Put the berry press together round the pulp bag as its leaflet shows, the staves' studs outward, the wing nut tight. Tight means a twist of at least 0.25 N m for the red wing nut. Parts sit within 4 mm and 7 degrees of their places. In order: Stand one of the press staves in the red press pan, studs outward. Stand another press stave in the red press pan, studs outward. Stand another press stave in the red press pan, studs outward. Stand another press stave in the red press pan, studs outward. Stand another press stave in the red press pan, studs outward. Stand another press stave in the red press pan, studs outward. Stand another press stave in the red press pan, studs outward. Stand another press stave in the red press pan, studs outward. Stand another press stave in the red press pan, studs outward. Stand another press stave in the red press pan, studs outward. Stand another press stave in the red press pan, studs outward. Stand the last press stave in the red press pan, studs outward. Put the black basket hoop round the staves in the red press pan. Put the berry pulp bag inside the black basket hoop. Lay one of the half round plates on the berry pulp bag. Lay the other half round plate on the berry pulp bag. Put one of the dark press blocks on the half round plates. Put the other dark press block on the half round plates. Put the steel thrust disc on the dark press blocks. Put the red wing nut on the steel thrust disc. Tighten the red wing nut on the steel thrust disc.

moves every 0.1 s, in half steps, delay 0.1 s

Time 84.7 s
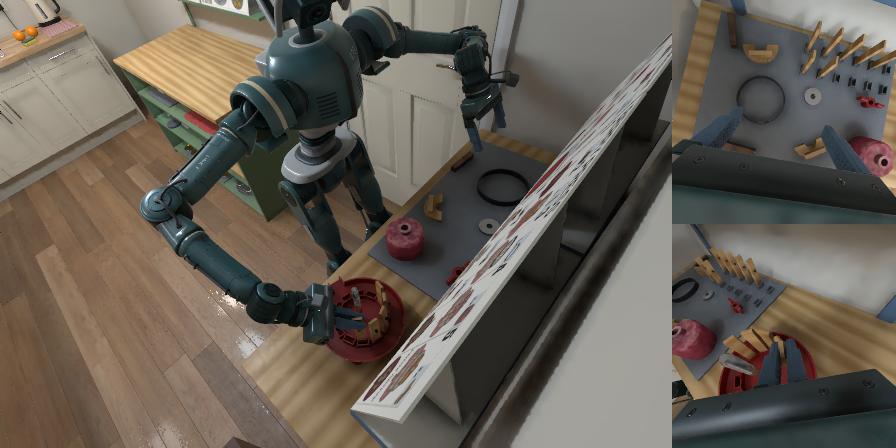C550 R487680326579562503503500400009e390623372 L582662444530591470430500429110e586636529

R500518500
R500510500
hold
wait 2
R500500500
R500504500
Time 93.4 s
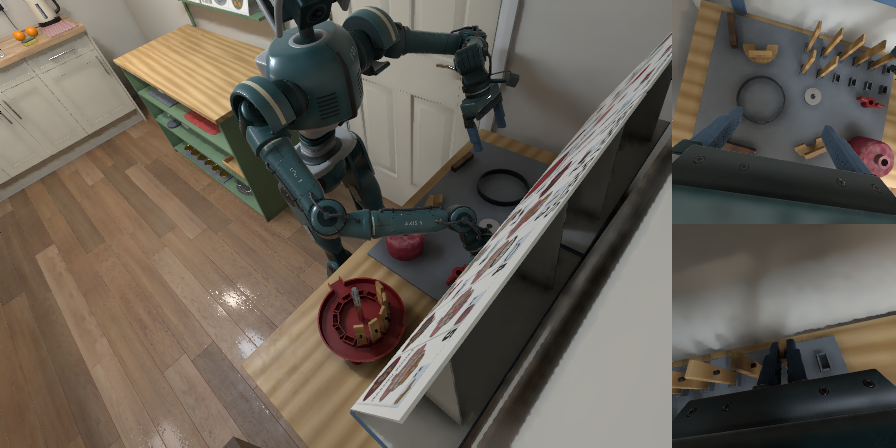C550 R577695347556562445430500429009e472652380 L582662444530591470430500429110e586636529

R499480502
R494478506
R489472512
R478466522
R470464529
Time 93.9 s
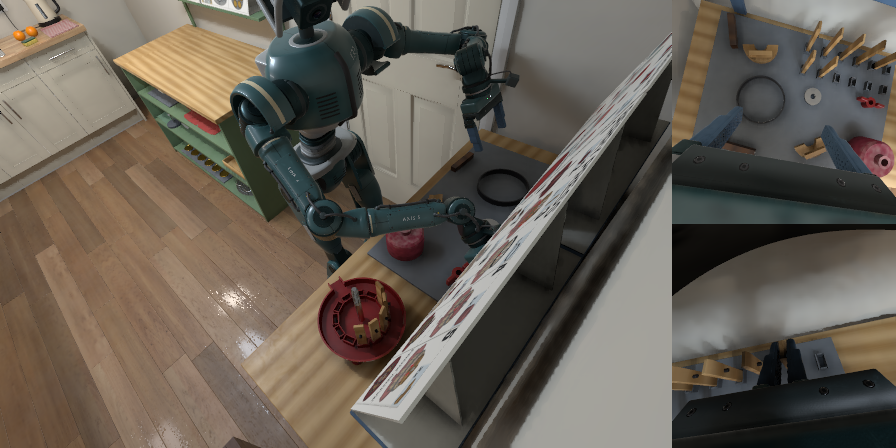C550 R575688350556562445430500429009e469651377 L582662444530591470430500429110e586636529

R463464532
R461462535
R462460538
R462458538e475488483
R455456534
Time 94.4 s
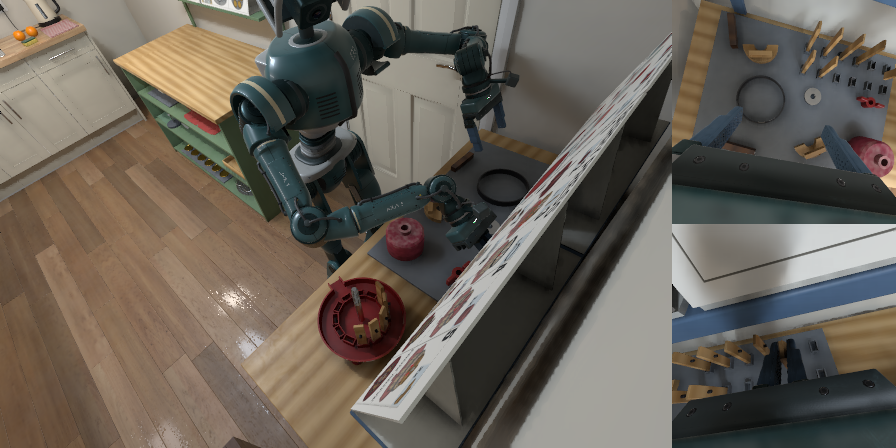C550 R565678359556562445430500428009e461650372 L582662444530591470430500429110e586636529

R446452526500498500500
R436452514500496500500
R429452499500494500500
R422452483502494501500
R417454471502492501500
